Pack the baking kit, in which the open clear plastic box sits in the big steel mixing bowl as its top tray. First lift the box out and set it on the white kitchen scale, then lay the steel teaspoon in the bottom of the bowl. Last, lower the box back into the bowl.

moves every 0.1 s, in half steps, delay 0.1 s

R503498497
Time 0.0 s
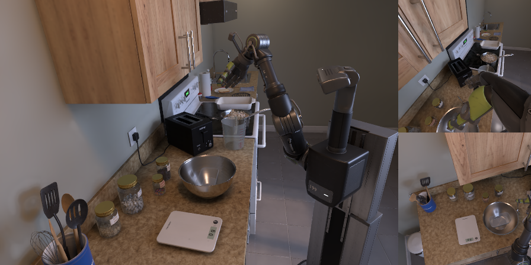C524 R519565516428568485511532594084t516498613i525600610m507602614r489602610l471598591e573595469

R500506497497502503500t500506500i500495502m500494500r500494501l501496502
R497520497493504504500t500512500i500490503m500488500r500489501l501492504
R490540495485508505500t500511500i500490503m500488500r500489501
R485560495478514508500t500510500i500490502m500488500r500488500l500493503e480536465
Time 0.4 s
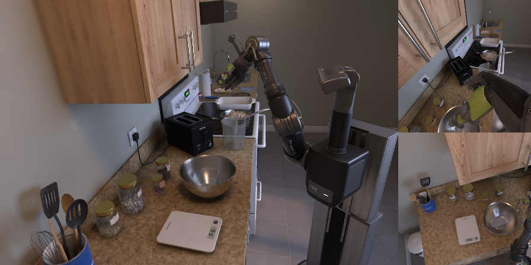C524 R518568516427566484512536593072t516506614i525594612m507594614r489593611l471592594e573596467

R479572494474518512500t500511500i500489502m500488500r500488500l500492503e473546463
R475576495472518514500t500510500i500490501m500488500r500488500l500492503e471548467
R472572495471518512500t500509500i500491501m500488500r500488500l501493502e476542473
R471568494471518512500t500509500i500491501m500495500r500495500l501491502e476540478
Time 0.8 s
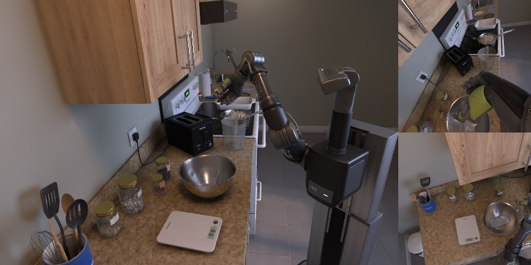C524 R512584515418555481520556580045t516518614i525580614m506578614r489578611l472582597e568607459

R466564495471518512500t500510500i500492500m500495500r500495500l501491502e480536483
R462562493471516512500t500503499i499500500e484532485
R458556494471516512500t501514496i499495500m500493499
R455554494471518512500t500503500i500498500m500498500l500499500
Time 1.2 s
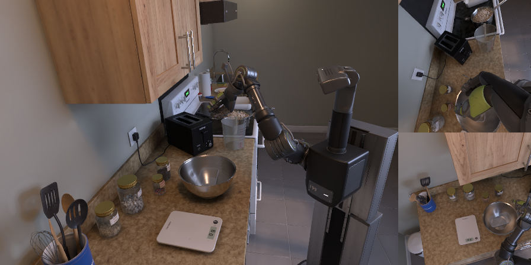C524 R505596514412544481522572566033t516526613i525575614m506573614r489573611l472574599e565613456

R449550494471518512500t500500501i500499500
R445548492471518512500t501507498i500495499m500498499
R442544492471518512500t500498500i500499500m500501500
R439542494471518512500m500501500
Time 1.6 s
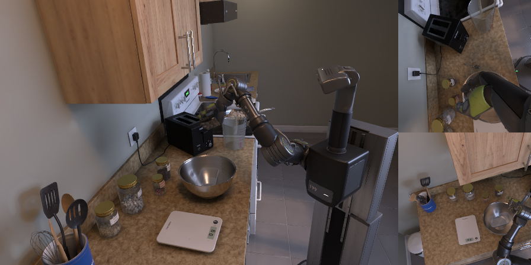C524 R492607513406531485522587543020t517533612i524568614m506570614r489573611l473572599e562618454

R437536494472518514500
R432532492472518514500
R430530492471516515500t500499501
R430530492471516515500i500501500
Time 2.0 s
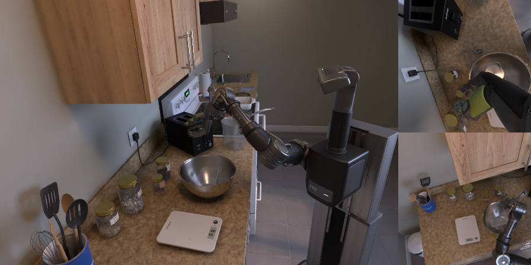C524 R479614512403521492519595524027t516528613i524571614m506572614r489573611l473572599e559621455

R428528491472516514500
R428528491472518514500
R438524493475514511500
R456516495484510509500
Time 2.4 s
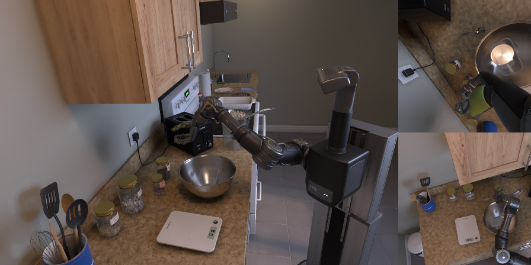C524 R462621511401510501510599500027t516528614i524570614m506572614r489573611l473572599e554623459

R479506497491506505500
R495500497
hold
hold
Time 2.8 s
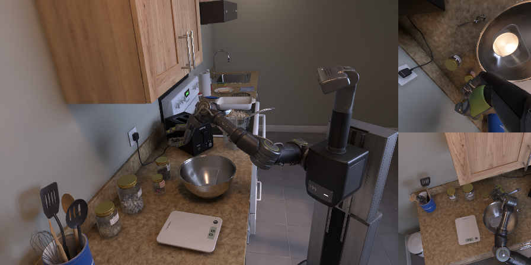C524 R459622510400508504508600495027t516528614i524570614m506572614r489573611l473572599e553623460

hold
hold
hold
R506494498
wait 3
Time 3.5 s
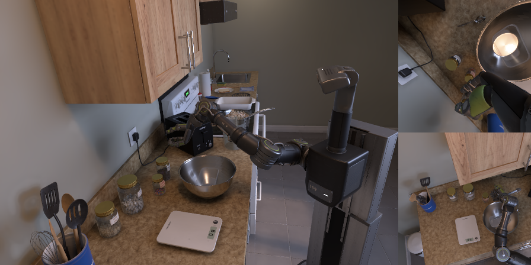C524 R459621510400508503508600495027t516528614i524570614m506572614r489573611l473572599e553623460

hold
R503498500e506490500
Re521462500
Re535440504
Re539434511
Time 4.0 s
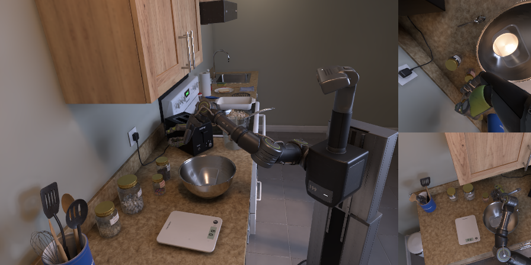C524 R459622510400508503508600495027t516528614i524570614m506572614r489573611l473572599e557616460

Re538436517
Re537438524
Re536442530
Re534444536
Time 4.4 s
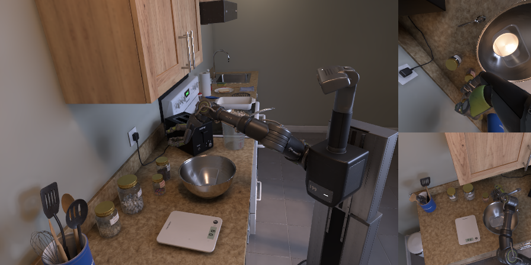C524 R459621510400508503508600496027t516528614i524570614m506572614r489573611l473572599e565604464

Re534448542
R503498497e531452548
Re528458550
Re525464553
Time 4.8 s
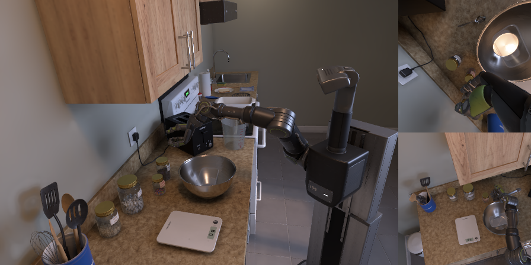C524 R459621510400508503508600495027t516528614i524570614m506572614r489573611l473572599e572594474

Re519474547
hold
R503498497
hold
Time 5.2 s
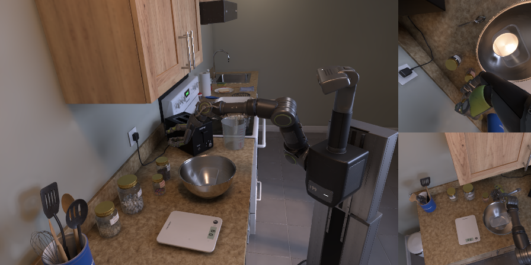C524 R459621510400508503508600495027t516528614i524570614m506572614r489573611l473572599e574590480

hold
hold
hold
R499498498497500503500
R493500492492504507500
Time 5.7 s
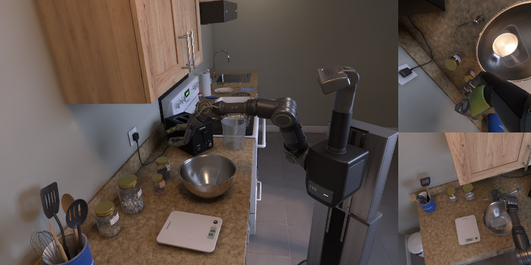C524 R459621510400508503508600495027t516528614i524570614m506572614r489573611l473572599e574590480

R485502486485508510500e497498508
R477504480475512514500e495498512
R473502478468518518500e493498517
R471504475460522521500e492498518
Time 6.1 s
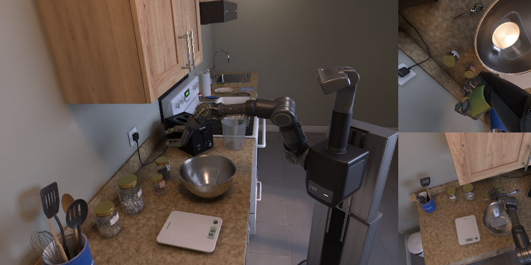C524 R455622508400501510499598481027t516528614i524570614m506572614r489573611l473572599e573590482

R469506471450528525500e491498521
R471508470440534525500e490498525
R474510470432538525500e488498526
R479514470426542524500e488500529
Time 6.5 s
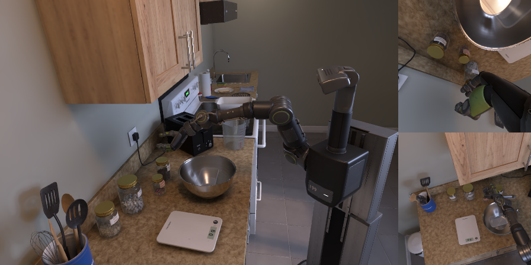C524 R448623503406493533476583449027t516528614i524570614m506572614r489573611l473572599e571590486

R486516472423546521500e488500535
R492510470429546519500
R492488467439540518500e482502553
R494458468456534520500e480506562
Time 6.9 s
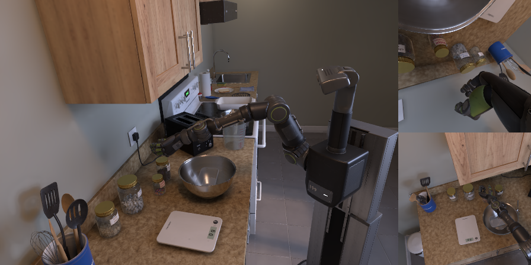C524 R446627498420503560449548429027t516528614i524570614m506572614r489573611l473572599e569590491

R497426481473528515500e479512571
R510408502479528510500e479518574
R525406529479530500500e482522574
R539416551472532492500e483526573
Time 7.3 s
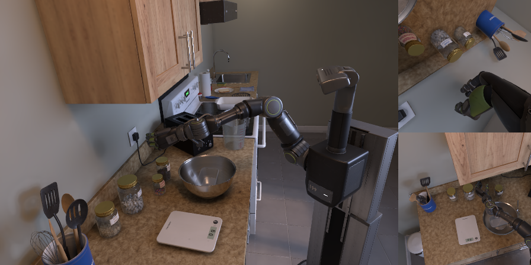C524 R445615495435512575429524434027t516528614i524570614m506572614r489573611l473572599e565592504

R548450564456528480500e482534574
R547504560433524471500e479544574
R536556538412522468500e477554568
R526584512399522469500e476560561
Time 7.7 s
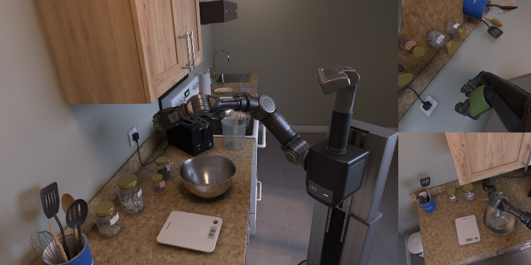C524 R455608508457552574419512443027t516528614i524570614m506572614r489573611l473572599e560602523

R523584493397522467500e479562555
R526572488402522466500e484562548
R529556491407522466500e488560545
R531540497417522469500e493558541
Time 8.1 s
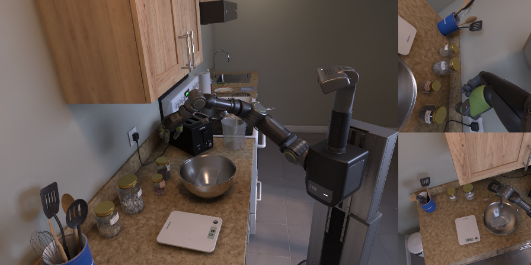C524 R461625506483596523411495455027t516528614i524570614m506572614r489573611l473572599e556615534

R530526501428520469500e498552534
R525518502440516473500e498546525
R521510503452512478500e501538520
R518506506463508482500e499530514
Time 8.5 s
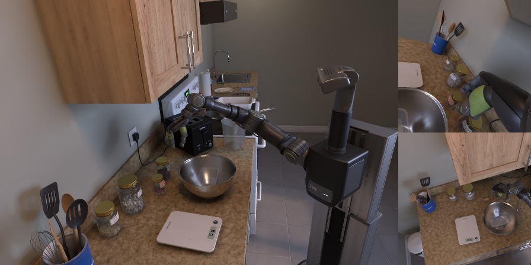C524 R467631505503597475405495470027t516528614i524570614m506572614r489573611l473572599e556625540

R515502505473506487500
R510502505482504492500
R506498500492502497500
hold
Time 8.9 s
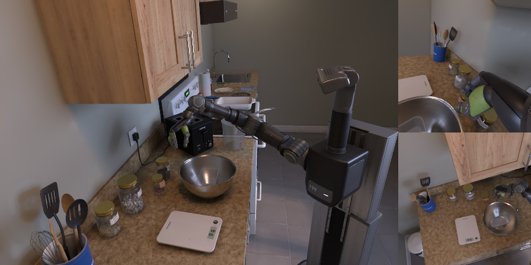C524 R469631506509590458403498474027t516528614i524570614m506572614r489573611l473572599e557628542

R503498497500500500500
hold
R502500499
hold
hold
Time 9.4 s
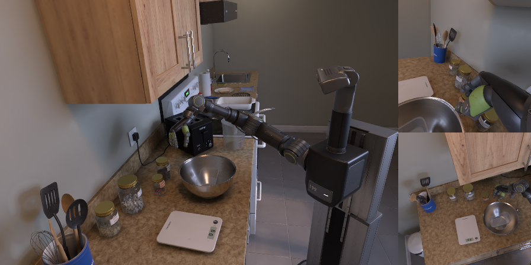C524 R469631506510590457403498474027t516528614i524570614m506572614r489573611l473572599e557628542

hold
R500500497
hold
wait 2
R515512493500506497500
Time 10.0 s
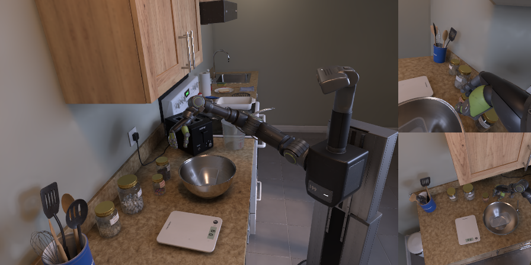C524 R469631506510590457403498474027t516528614i524570614m506572614r489573611l473572599e557628542

R528528484499514496500
R546550474499522493500
R559564467498530491500
R563570466496534490500e532592528
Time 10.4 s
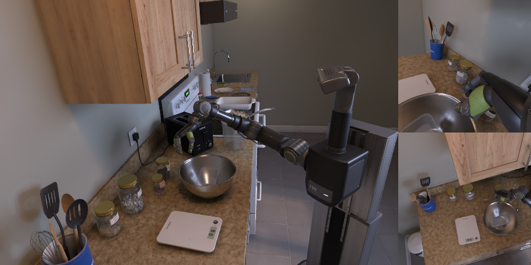C524 R477641501507589455401502489027t516528614i524570614m506572614r489573611l473572599e560644548

R559564467496532490500e538564523
R550556475499526490500
R537536481499518493500
R518516490
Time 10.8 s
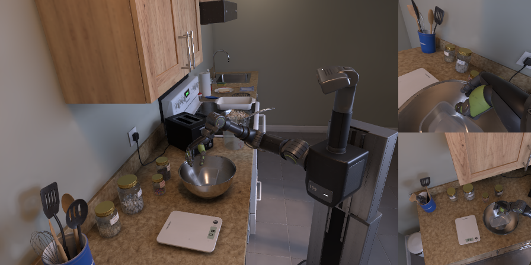C524 R487652496503588453401508508027t516528614i524570614m506572614r489573611l473572599e566654551

hold
hold
hold
R500514497
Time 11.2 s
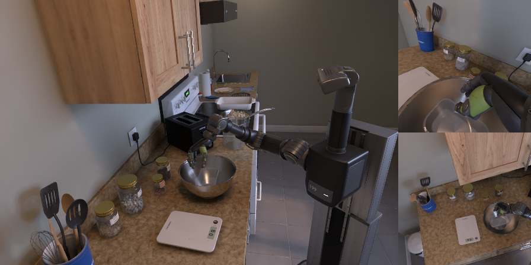C524 R487653496504588453401509508027t516528614i524570614m506572614r489573611l473572599e567655551

R499534498
R498560501
R497574503
R498574501500502500500
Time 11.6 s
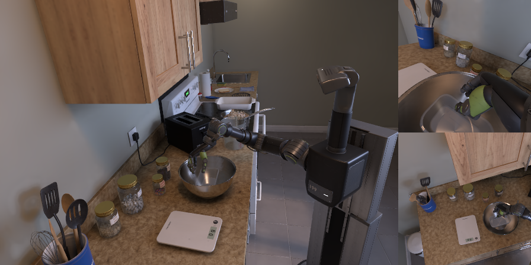C524 R487662496504588453401509508027t516528614i524570614m506572614r489573611l473572599e569658552

R502560499t500504500i501497500m500498500r500497500l500497500
R503540497t500506499i501495499m500496500r500495500l500495500
R502520499t500506499m500496500r500495500
Rt500505500m500495500r500495500l499499500
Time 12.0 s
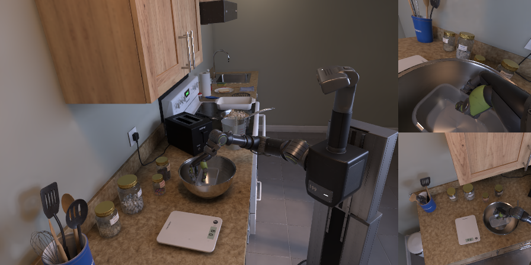C524 R487673496504588453401509509018t516533613i525565613m506569614r489568611l473565599e573663553

R500502497t500501500i500503501m500501500
Rt501508497i499499500m500499499
Rt500501500i500501500m500498500
Ri500499500
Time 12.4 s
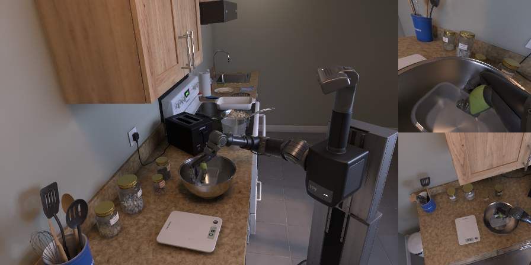C524 R487674496504588453401509509012t517538612i525566613m506567614r489565611l473564599e573663553

hold
hold
R500496500t500504499m500499500
Rt501512496i499496499m500497499
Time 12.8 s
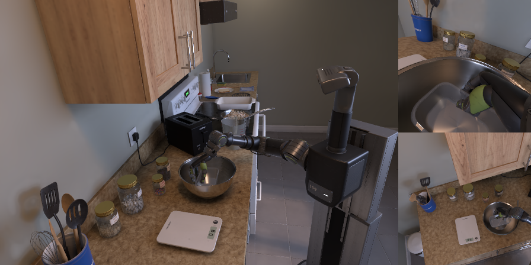C524 R487674496504588453401509509013t516536613i525566613m506565614r489565611l473564599e573663553

Rt500499500i500499500m500499500
Rm500501500
hold
hold
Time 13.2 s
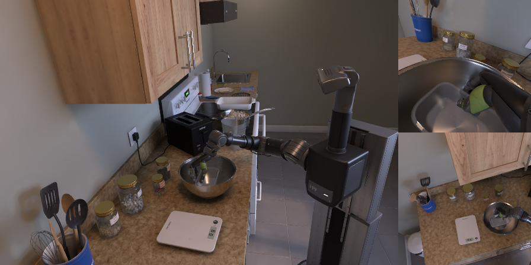C524 R487673497504588453401509509012t516536613i525565613m506565614r489565611l473564599e573663553

Rt500503500i500495499m500496500r500494500l500495500
hold
Rt500504500m500496500r500494500l500495500
Rt500503500i500497499m500495500r500494500l500496500
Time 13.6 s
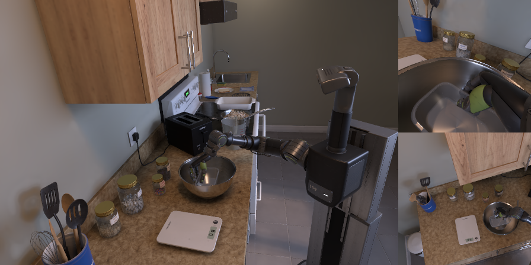C524 R486673497504588453401509509006t516539613i525561612m506561614r489560612l473559599e573663553

Rt500503500r500495500
Rt500504500m500495500
Rt500501500m500496500
Rt500505498i499502500m500499499l499502500
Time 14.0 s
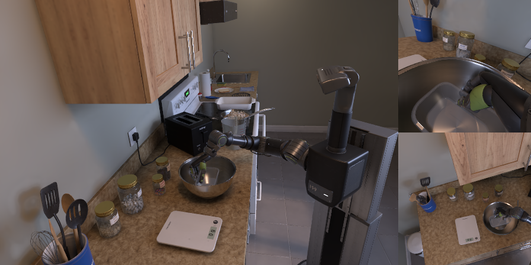C524 R487673497504588453401509509002t516541613i525559612m506557614r489555612l473555598e573663553

Rt502514494i499497499m500498498
Rt503523489i499492498m499495497
R500494497t503522489i499491498m499493497r500498499
R500486497i499490497r500496498
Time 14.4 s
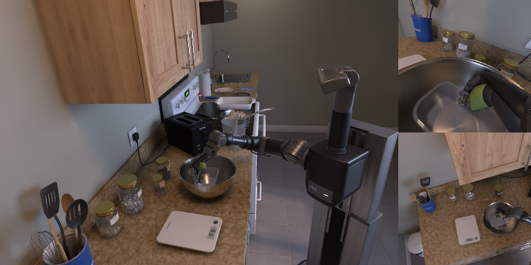C524 R487673496504588453401509509000t516544612i525560612m506557614r489555612l473554598e573663553

R500466497t504522490i499489496m500492496r500494498l499502500
R502440496r500495498
R500416494m500492497
R499400490
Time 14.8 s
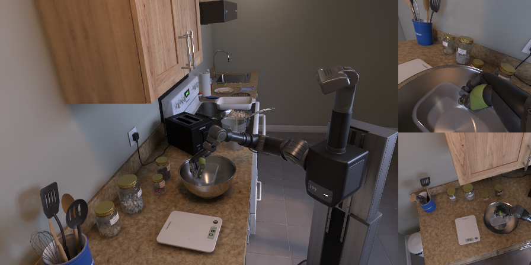C524 R486662496503588453401509509000t516544612i525559612m507557614r489555611l473553598e569658552

R494398481
R490404467
R481426445500502500500
R472450421
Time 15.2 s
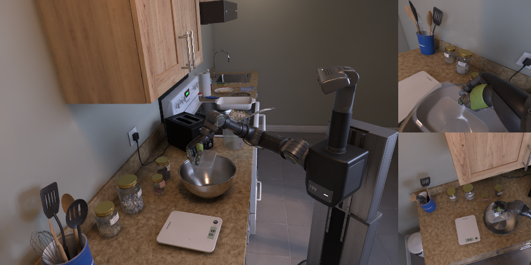C524 R484643489503588453401509509000t516544612i525559612m507557614r489555611l473554598e561644549

R465474408500504500500
R463490402
R463498400498504501500
R463500400
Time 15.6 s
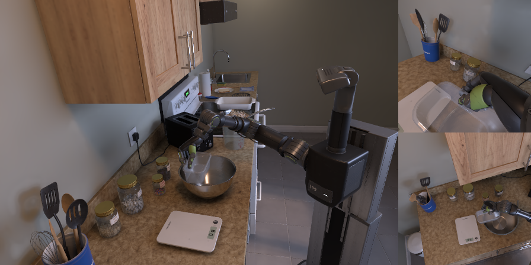C524 R476640470503588453401509512000t516544612i525559612m507557614r489555611l472554598e553629539

R462502398498504501500
R462502398
R464512404500504503500
R468528414
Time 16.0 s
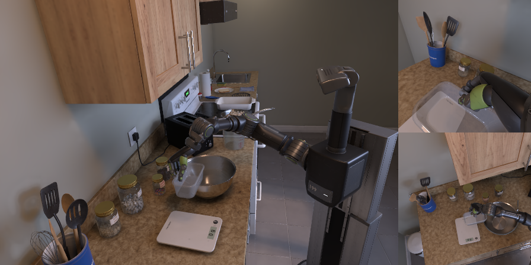C524 R469640452502588452401509513000t516544612i525559612m507557614r489555611l472554598e548621527

R475548432500504500500
R482568452
R488580471
R493584482
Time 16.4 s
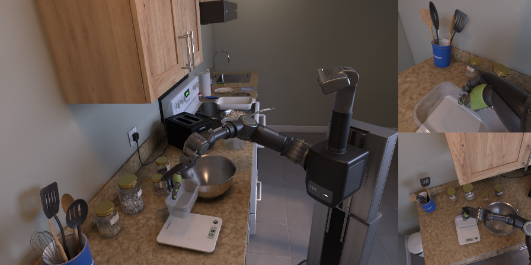C524 R464654438501588453402510515000t516544612i525559612m507557614r489555611l472555598e543620514

R497574487
R499554490e492520499
R503530495
R502512499
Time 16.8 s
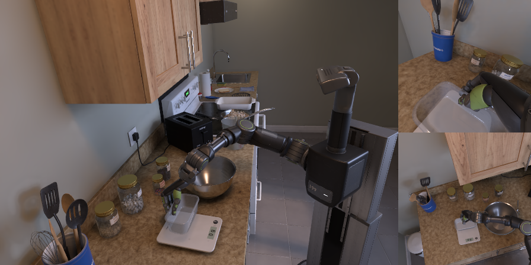C524 R463665436501588453402509515000t516544612i525559612m507557614r489555611l472555598e541623513

hold
R503498500
hold
Rt505522490i498489496m499492496r500497499l500501500
R503504500
R503512500500498497500
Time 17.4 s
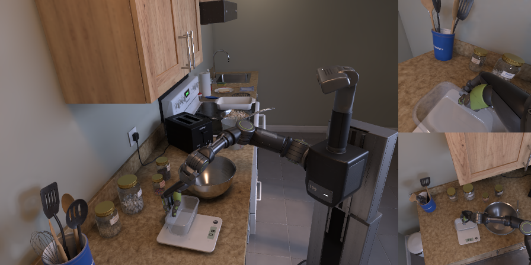C524 R463666436501588452402509515000t517544612i525559612m507557614r489555611l472554598e541624513

R504524499502498493500
R504530499502498490500
R504530499
R504524499500500497500
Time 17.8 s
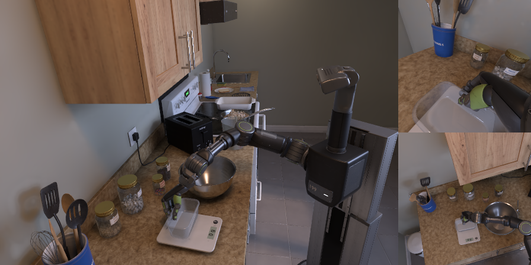C524 R463671436505588453402513514000t517544612i525559612m507557614r489555611l473553598e540625512

R504516499
R503508500
hold
R503500500502500499500
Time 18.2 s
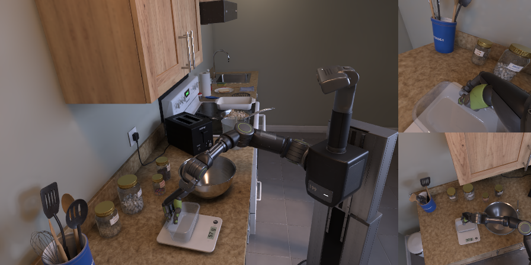C524 R463675436506588453402514514000t517544612i525559612m507557614r489555611l473554598e540626512

hold
hold
Rt503516493i498492497m499494497
Rt501506498i499497499m500498499r500499500l500501500
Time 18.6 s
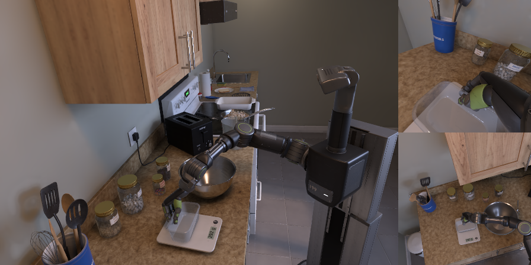C524 R463675436507588454402515514000t517544612i525559612m507557614r489555611l473554598e540626512

Rt500499500i500501500m500501500r500501500
Rt500499500m500501500r500502500
Rt500498500i501502501m500502500r500504500l500504501
R503500497t500498499i501503501m500502500r500503500l499505501
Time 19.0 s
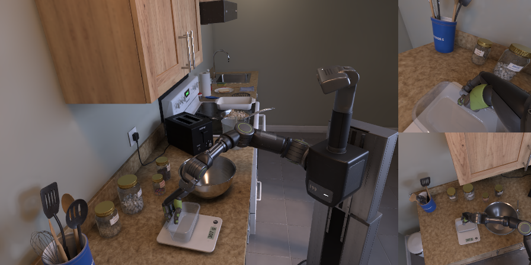C524 R463675436507588454402515514002t517541613i525560612m507558614r489556611l473553598e540626512

Rt500493500i500506501m500508500r500506500l500507501
Rt500493500m500508500r500510500l499513501
Rt499494501
Rr500505500l499510501
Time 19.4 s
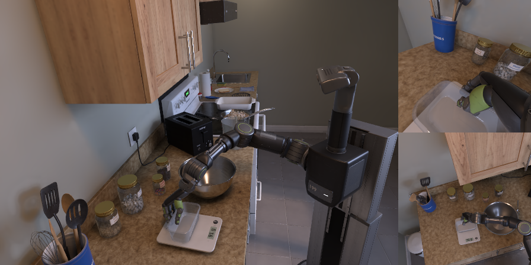C524 R463676436507588454402515514014t517536612i525566613m507565614r489564611l473560599e540626511

R503494500t499496501i500503501m500503500r500504500l499508500
R503484500t500495500i500505501m500505500r500505500l500509500
R503470500m500504500
R505446503t500497500l500505500
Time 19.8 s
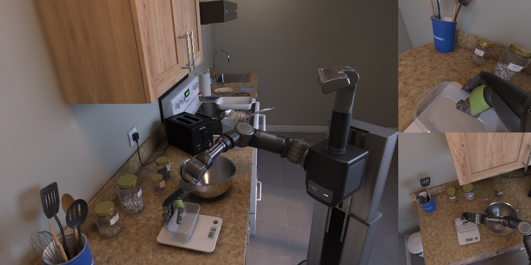C524 R463674436507588454402515514023t516531613i525570614m507570614r489570611l473569599e540625512

R508424509
R513412521e513482518
R518412527e512488524
R518430527e513486521
